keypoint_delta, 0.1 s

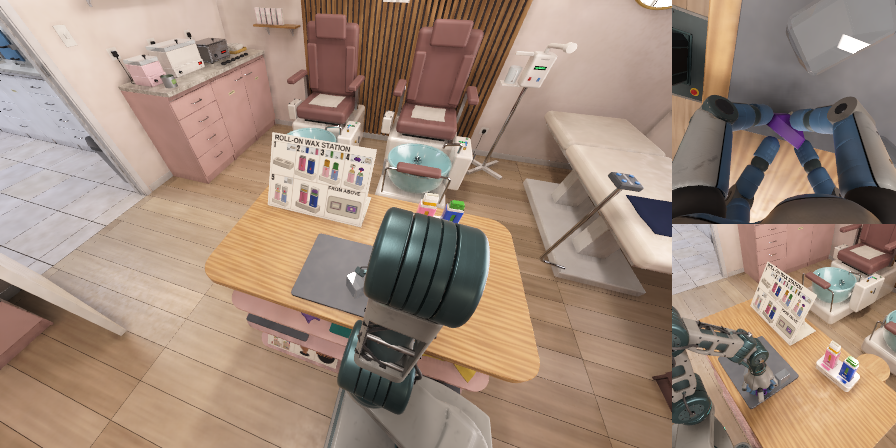R 157 664 316, 0 100 0, 71 0 70, 41, tips 0 -29 157, 22 0 154, 0 31 157, -20 0 153. Base. Camera 1566, 0 74 67, 100 0 0

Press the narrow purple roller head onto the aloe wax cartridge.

R503499497518500504482500496t500508498i498500499m500487495r500500500 B500500500
